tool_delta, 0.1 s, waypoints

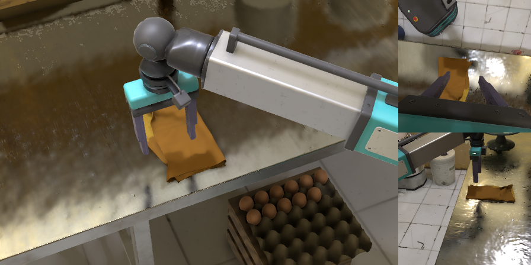R -73 1014 846, 3 100 1, -93 4 -36, 88. Camera 1912, -1 76 65, 100 1 0

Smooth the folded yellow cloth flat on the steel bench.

R526516519501500505460
